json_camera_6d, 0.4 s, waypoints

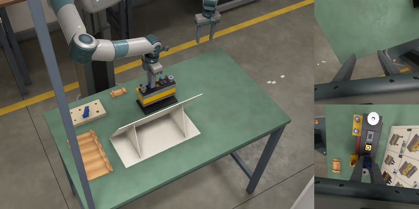R -29 -106 1841, -2 64 76, 49 68 -55, 19. L 263 -364 2030, -2 64 77, -96 21 -20, 68. Base. Camera 1506, 2 -64 -77
{"right": {"position": [-0.029, -0.106, 1.841], "rotation": [0.874, -0.358, 0.329, 0.486, 0.676, -0.554], "gripper": 0.019}, "left": {"position": [0.263, -0.364, 2.030], "rotation": [0.290, 0.737, -0.610, -0.957, 0.209, -0.203], "gripper": 0.068}, "base": [0.000, 0.000, 0.000]}

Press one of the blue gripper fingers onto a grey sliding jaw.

{"right": {"position": [-0.030, -0.098, 1.850], "rotation": [0.870, -0.365, 0.333, 0.493, 0.673, -0.552], "gripper": 0.000}, "left": {"position": [0.264, -0.364, 2.031], "rotation": [0.282, 0.736, -0.615, -0.959, 0.203, -0.197], "gripper": 0.068}, "base": [0.000, 0.000, 0.000]}
